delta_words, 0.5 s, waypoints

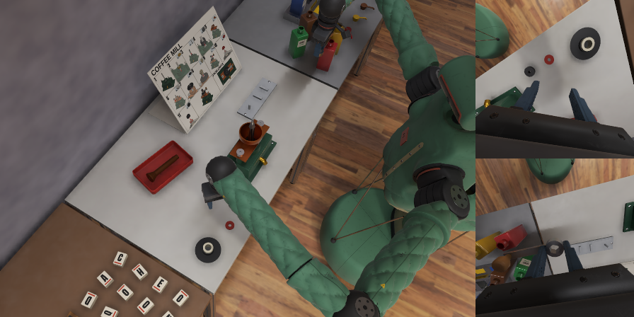R 358 1142 1159, 0 100 0, -51 0 -86, 33. L -1 1239 566, 0 100 0, -96 0 -28, 60. Camera 1384, 4 86 51, 100 -4 0

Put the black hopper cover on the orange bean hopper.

R near 1 tipaway 0 close 33 L left 31 down 24 near 94 ccw 36
